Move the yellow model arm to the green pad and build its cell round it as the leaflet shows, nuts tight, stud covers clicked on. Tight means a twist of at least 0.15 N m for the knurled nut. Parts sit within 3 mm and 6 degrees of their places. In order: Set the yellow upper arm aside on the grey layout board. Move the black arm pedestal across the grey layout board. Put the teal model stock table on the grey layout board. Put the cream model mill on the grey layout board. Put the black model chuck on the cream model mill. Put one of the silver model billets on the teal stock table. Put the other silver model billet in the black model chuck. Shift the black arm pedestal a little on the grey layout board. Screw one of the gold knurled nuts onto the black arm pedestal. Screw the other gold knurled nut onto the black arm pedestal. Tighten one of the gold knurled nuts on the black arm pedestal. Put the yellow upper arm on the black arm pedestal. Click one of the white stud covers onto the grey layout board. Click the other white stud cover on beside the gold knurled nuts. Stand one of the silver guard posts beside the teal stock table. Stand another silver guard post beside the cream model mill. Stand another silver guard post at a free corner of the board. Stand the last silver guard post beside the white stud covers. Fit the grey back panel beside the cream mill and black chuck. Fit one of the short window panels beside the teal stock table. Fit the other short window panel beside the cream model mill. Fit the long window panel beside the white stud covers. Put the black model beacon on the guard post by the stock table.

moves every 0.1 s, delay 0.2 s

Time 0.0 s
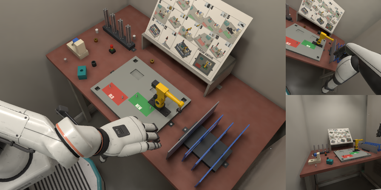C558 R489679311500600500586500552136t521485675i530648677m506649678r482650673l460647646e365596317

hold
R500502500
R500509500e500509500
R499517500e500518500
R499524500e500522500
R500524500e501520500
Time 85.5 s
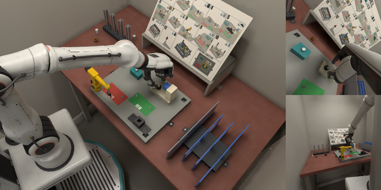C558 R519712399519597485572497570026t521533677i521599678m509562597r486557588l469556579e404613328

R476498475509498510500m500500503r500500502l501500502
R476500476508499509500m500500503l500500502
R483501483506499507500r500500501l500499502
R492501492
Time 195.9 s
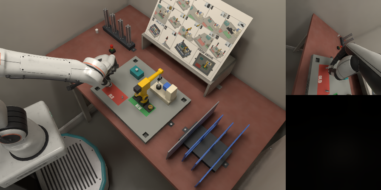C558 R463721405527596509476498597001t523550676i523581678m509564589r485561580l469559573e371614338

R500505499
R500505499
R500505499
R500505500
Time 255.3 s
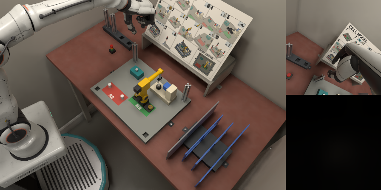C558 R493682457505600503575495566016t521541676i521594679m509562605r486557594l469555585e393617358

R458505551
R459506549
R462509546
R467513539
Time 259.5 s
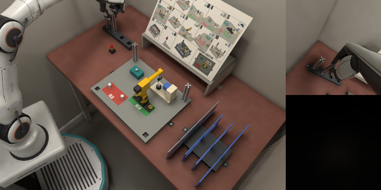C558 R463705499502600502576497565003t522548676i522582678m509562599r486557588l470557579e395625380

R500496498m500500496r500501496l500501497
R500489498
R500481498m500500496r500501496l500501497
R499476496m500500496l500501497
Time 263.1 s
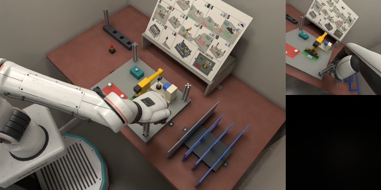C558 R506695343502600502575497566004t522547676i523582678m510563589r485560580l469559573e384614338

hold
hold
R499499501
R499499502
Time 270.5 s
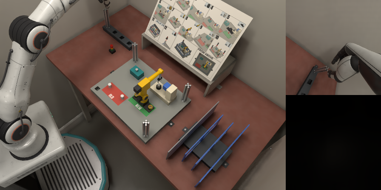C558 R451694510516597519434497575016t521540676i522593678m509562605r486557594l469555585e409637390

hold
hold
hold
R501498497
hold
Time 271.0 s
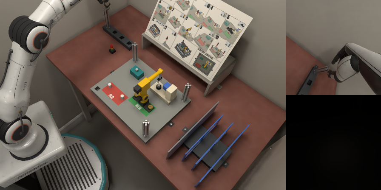C558 R451694510516597519434496575016t521540676i522593678m509562605r486557594l469556585e409637390

hold
hold
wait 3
R500510498499500499500
R500521498
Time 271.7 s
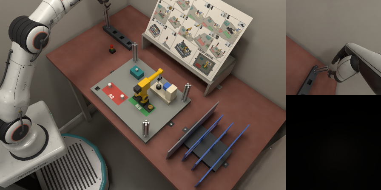C558 R452694509517597519434496575016t521540676i522593678m509562605r486557594l469555585e409636390

R500525499499499500500
R500520499
R500511498
hold
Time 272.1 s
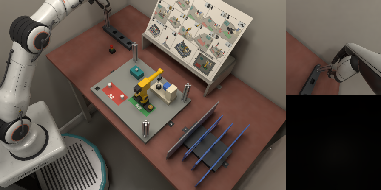C558 R452703509517597518433498574016t521540676i522593678m509562605r486557594l469555585e409637391

R499498498
hold
Rt500502500i500496499
Rt500508500i501490500
Rt500511500i501487500
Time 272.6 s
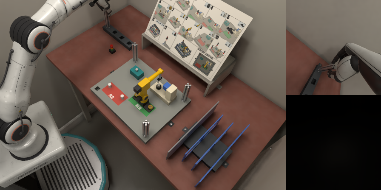C558 R452704509517597518433498574016t521540676i522593678m509562605r486557594l469555585e409637390

Rt500511500i501493500
Rt500499500i500498499
Rt500505498i501492497m500500499r500500498l501500499
Rt501511496i502484495m500499495r500500496l501501496
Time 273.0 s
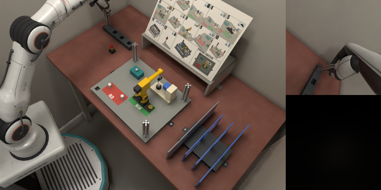C558 R452704509517597518433498574005t521548677i522585679m509562605r486557594l469555585e409637390

Rt502518494i503481494r500500496
Rt502518494m500500495r500500496l501501496
Rt502519494i503482494m500500495r500500496l501501497
Rr500500496l501501497
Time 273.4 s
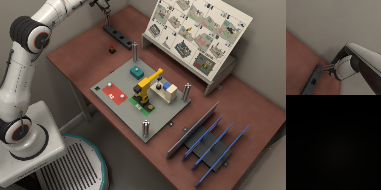C558 R452704509517597518433498574003t522547676i522582678m509562601r486557590l470556581e409637390

Rm500500496r500501496l500501497
R500497498m500500496r500501496l500501497
R500490499
R500482498500501500500m500500496r499501496l500501497
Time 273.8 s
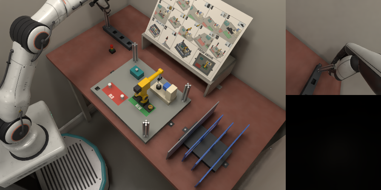C558 R452704509517597518433498574004t522547676i523582678m509562595r486558585l470558576e409637390

R500476496500504500500m500500496l500501497
R499475492500508500500
R498479480500515499500m500501497r500502498
R497484468500521499500
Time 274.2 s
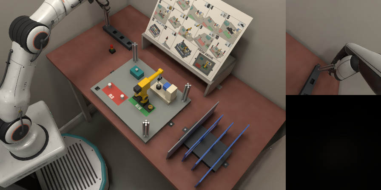C558 R452696508517597517438498578004t522547676i523582678m509562591r486558581l469559573e408635388

R497487461501526500500
R498492460501529499500
R498495461500530499500
R497496465499529499500
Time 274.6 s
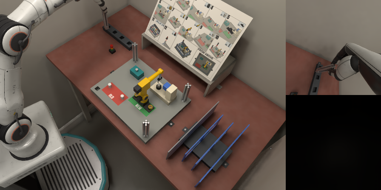C558 R452691493522597510471497596004t522547676i523582678m509563589r486560580l469559573e395621369

R498497468499527499500
R498498470499525499500
R498497472499525499500
R499497472499526499500
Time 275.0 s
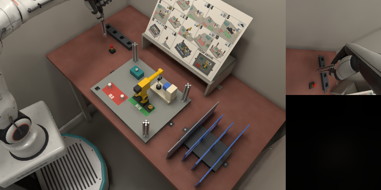C558 R451691478524597501512496599004t522547676i523582678m509563589r486560580l469559573e385615356

R499497472499526499500
R500498472499527499500
R500497470498530499500
R500497468498533499500
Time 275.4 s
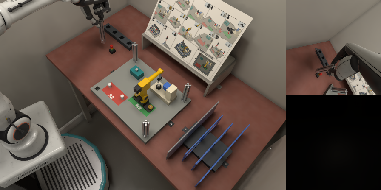C558 R450690468522597493544496589004t522547676i523582678m509563589r486560580l469559573e379614348

R501497467498533498500
R501497466498534498500
R501497465498534499500
R501497464498535500500
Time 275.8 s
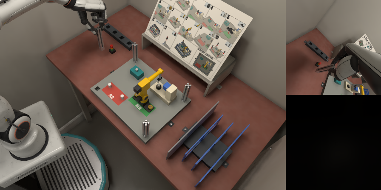C558 R450689452516597483585496553004t522547676i523582678m509563589r486560580l469559573e378614345

R501497464497535500500
R501498464497534500500
R501498462497534500500
R501498459497535500500
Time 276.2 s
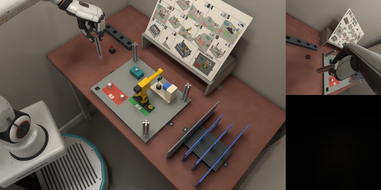C558 R450688438506597478599496511004t522547676i523582678m509563589r486560580l469559573e378614347

R501498458497535500500
R501498455497535501500
R501501453498533501500
R501504454498530501500
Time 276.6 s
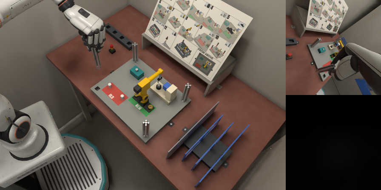C558 R449688418493597479589496454004t522547676i523582678m509563589r486560580l469559573e380614349

R500510463497524501500
R500516479497515501500
R500515491497507501500
R500507497
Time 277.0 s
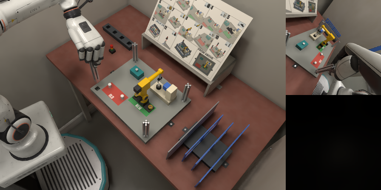C558 R449691404486597482569497428004t522547676i523582678m509563589r486560580l469559573e380614348

R500501499499500500500
hold
hold
hold
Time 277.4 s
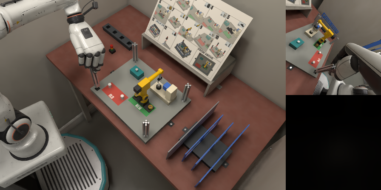C558 R449694403485597481566496425004t522547676i523582678m509563589r486560580l469559573e381614349

hold
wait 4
R500500499
hold
hold
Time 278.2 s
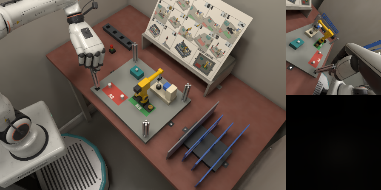C558 R449694403485597481567496425004t522547676i523582678m509563589r486560580l469559573e381614349

R501500499500500502500
R508505499499499509500
R517510499499498517500
R522514499498498521500
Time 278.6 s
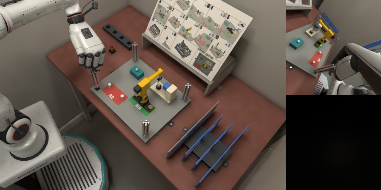C558 R449694403482596481567497426004t522547676i523582678m509563589r486560580l469559573e383614351

R522514499498499521500
R514510499499500513500
R505505499
R500501499
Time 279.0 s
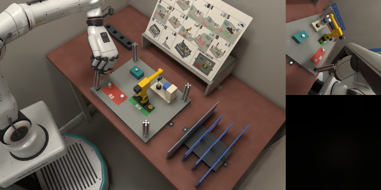C558 R457700403454586477566516427004t522547676i523582678m509563589r486560580l469559573e395618362

R502499499
R503499500501500497500
R500499500501500495500
R491498499501500490500
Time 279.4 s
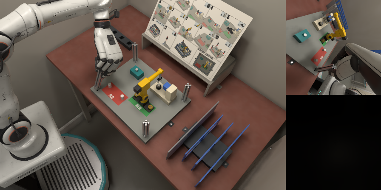C558 R458701403455586477566516427004t522547676i523582678m509563589r486560580l469559573e395618362

R484496498502500486500
R480497498502500484500
R480498498502500484500
R482500498501500487500
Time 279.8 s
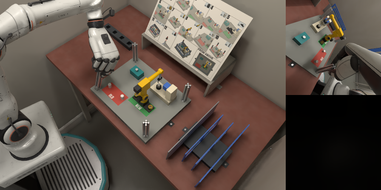C558 R454701403472594480568505427004t521547676i523582678m509563589r486560580l469559573e386615355

R486502498501500491500
R492506499
R496508499
R499508499
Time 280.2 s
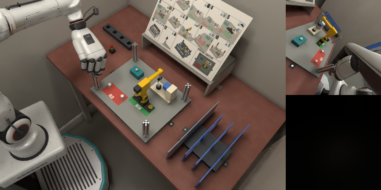C558 R448702403486597481568496427004t522547676i523582678m509563589r486560580l469559573e381614349

R500506499
R500503499
hold
hold
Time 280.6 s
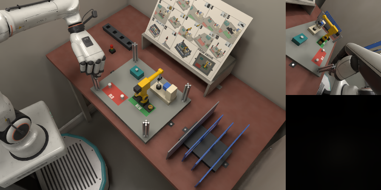C558 R448705403485597481568496427005t521547676i522582678m509563589r486560580l469559573e381614350

Rt501509497i501491497
Rt501500500i500499500
R500500499t500499500i500501500
Rt500499500i500502500
Rt500498500i500502500
Rt500498500i499502500
R500498499t500494500i499508499m500499506r500499502l501498503
R500494499t500496500i499507499r500498509l501496505
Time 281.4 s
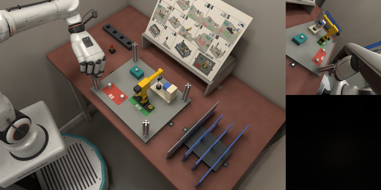C558 R448705403485597481568496427009t521544676i522585679m509563589r486560580l469559573e381614350

R500482499t500499500i499505500m499499511l501497508
R502470498500500499500r500499505l500499505
R517462490m499501506r500500503l500500503
R534460481501501499500m500500503r500500503l500500503
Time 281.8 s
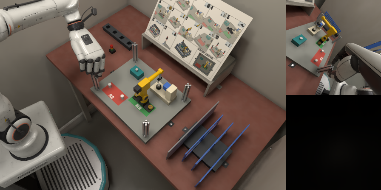C558 R448698403486597481568496427014t521541676i521593678m509562599r486558588l470556580e380614348

R548468473502501498500m500500503
R555476469502501497500m500500503r500500503l501500503
R556483468501501497500m500500503l501500502
R558485467501501496500r500499502
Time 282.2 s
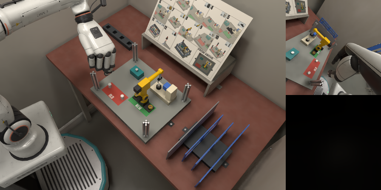C558 R467684393488598484567497426014t521542676i521592678m509562603r486558592l469556583e381614346

R559489466502501495500
R559492466502501495500
R559497466502501495500
R559502467502501494500
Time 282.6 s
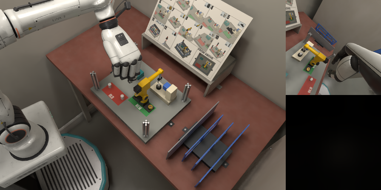C558 R492679379491599487566496425014t521542676i521592678m509561605r486557594l470555584e388615349

R559508467502501494500
R557512468502501494500
R556518468502501494500
R554523469502501494500
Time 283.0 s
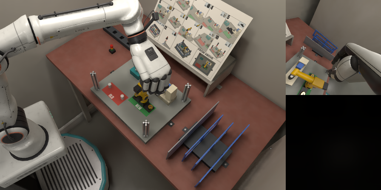C558 R521683363496600491564496423013t521542676i521592678m509561605r486557594l470555584e401618351

R553526470502501494500
R553528470502501494500
R549530472501501495500
R540530477501501496500
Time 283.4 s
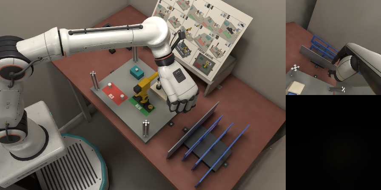C558 R541693352500600494563495422013t521542676i521592678m509561605r486557594l470555584e417624351

R524527486
R511522493
R502513499500500497500
R499504501
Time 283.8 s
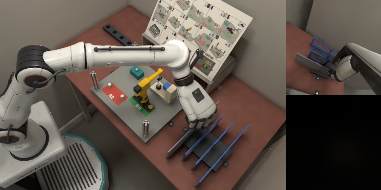C558 R554705345502600495562495422013t521542676i521592678m509561605r486557594l470555584e427630351

hold
hold
hold
hold
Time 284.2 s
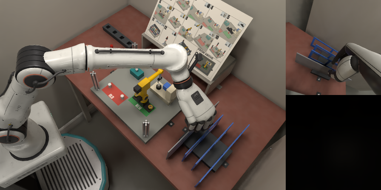C558 R554706345504600495562493422013t521542676i521592678m509561605r486557594l470555584e426630351

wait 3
Rt500504500i501494500
hold
Rt500504500i501493499
Rt500504500
Rt500501500i500497499
